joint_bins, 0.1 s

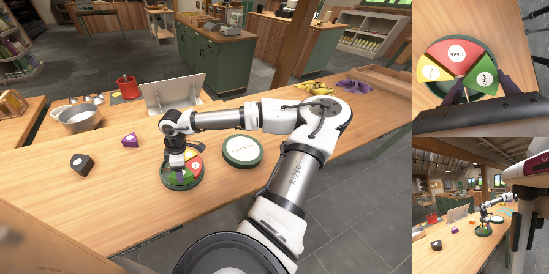R joints 23 107 -95 127 -73 77 161, 514 237 62, -10 -5 -99, -87 -48 11, 72. Torso joints 643. Base. Head 21 45. Camera 246 29 577, 66 25 -71, 36 -93 0

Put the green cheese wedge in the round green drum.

129 128 127 131 124 125 131 146 128 128 128 128 128 128
